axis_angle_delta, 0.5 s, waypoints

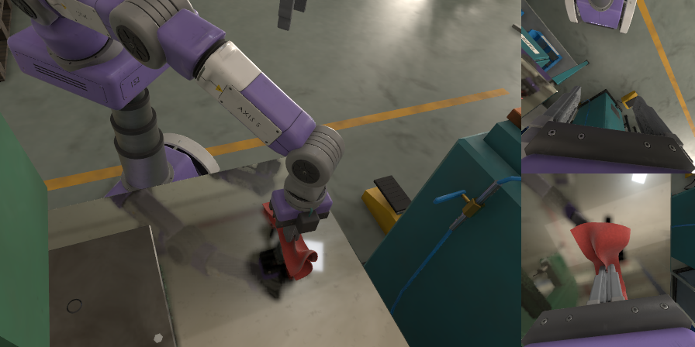R 622 -285 15, 0 0 -100, 76 65 1, 3. L 429 135 219, 0 0 -100, 0 100 0, 94. Camera 656 -646 607, -19 61 -77, 91 41 10

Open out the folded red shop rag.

right position: 0.0 0.0 1.1; rotation: 0.37 0.91 0.16 0.2; gripper: 0.0
left position: 0.1 0.0 0.0
